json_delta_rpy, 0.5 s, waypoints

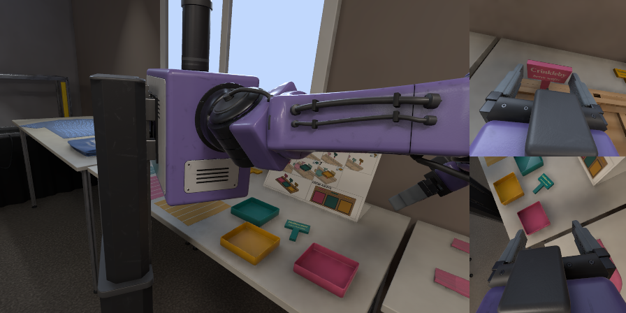R 470 -278 246, -11 63 -77, 99 17 0, 94. L 257 794 97, 85 40 -34, 43 -90 0, 94. Base. Camera -112 -601 473, 40 87 -29, 92 -40 8

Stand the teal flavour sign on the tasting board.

{"right": {"position": {"x": 0.0, "y": -0.5, "z": -0.2}}, "left": {"position": {"x": -12.4, "y": -6.0, "z": 7.1}, "rotation": {"roll": 0.2, "pitch": 0.2, "yaw": 0.0}}}
